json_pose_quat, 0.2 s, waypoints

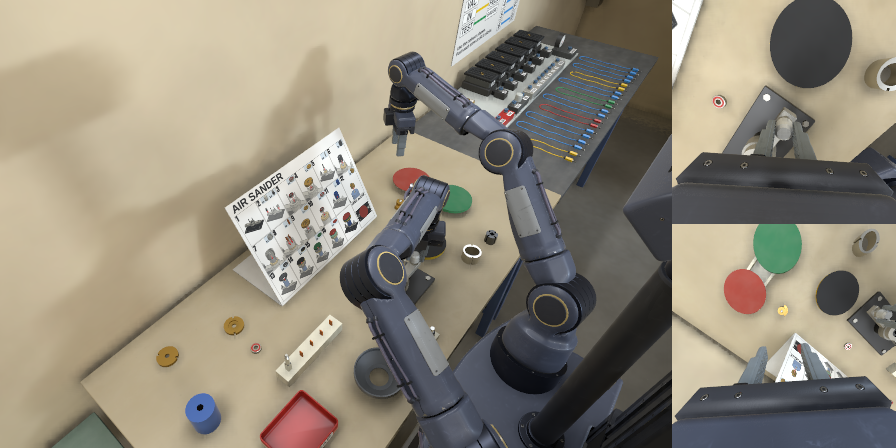R 597 -377 241, 0 0 -100, -72 70 0, 48. L 404 -194 82, 3 0 -100, -87 -50 -3, 24. Base. Camera 89 508 969, 44 -54 -72, -77 -63 -1
{"right": {"position": [0.597, -0.377, 0.241], "rotation": [0.001, 0.390, -0.921, 0.002], "gripper": 0.048}, "left": {"position": [0.404, -0.194, 0.082], "rotation": [0.008, -0.866, 0.501, -0.015], "gripper": 0.024}, "base": [0.000, 0.000, 0.000]}

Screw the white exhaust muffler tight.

{"left": {"position": [0.403, -0.196, 0.082], "rotation": [0.008, -0.930, 0.367, -0.020], "gripper": 0.034}, "base": [0.000, 0.000, -0.001]}
